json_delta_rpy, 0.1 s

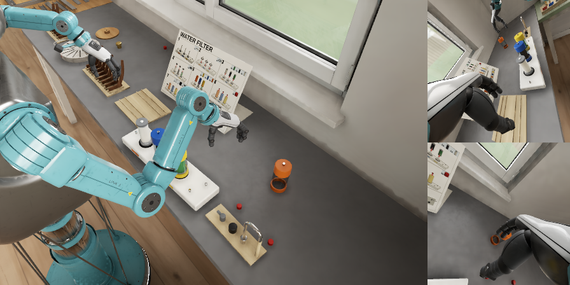R 512 -309 223, -1 0 -100, 89 -46 -1, 79, tips 15 0 124, 23 93 125, 6 93 125. L 422 252 235, 0 0 -100, -58 82 0, 62, tips 15 -8 125, 24 -85 126, 6 -85 126. Base. Camera 2 -773 948, 48 49 -73, 71 -70 0

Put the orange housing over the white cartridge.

{"right": {"position": {"x": 13.2, "y": -15.4, "z": -1.5}, "rotation": {"roll": 0.0, "pitch": -0.1, "yaw": 1.3}}}
